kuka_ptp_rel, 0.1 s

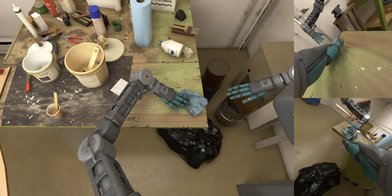R joints 49 71 -65 99 116 -59 -73, 469 -299 812, 2 9 -100, 10 99 9, 29, tips 55 104 74, 27 144 97, 4 153 102, -18 144 97. L joints 50 31 -59 76 101 -77 -88, 519 83 773, 3 -18 -98, 45 88 -15, 29, tips 56 -104 74, 26 -143 98, 3 -153 103, -18 -145 98. Torso joints 358. Base. Camera 145 215 1587, 46 -3 -89, -13 -99 -4

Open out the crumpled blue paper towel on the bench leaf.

R: GRIP(29.2)
L: PTP_REL {A1 0.46, A2 -0.26, A3 0.12, A4 0.24, A5 0.06, A6 -0.59, A7 -0.14}
L: GRIP(11.6)
L: SET_middle({middle_x 1.0, middle_y 0.1, middle_z -0.4})
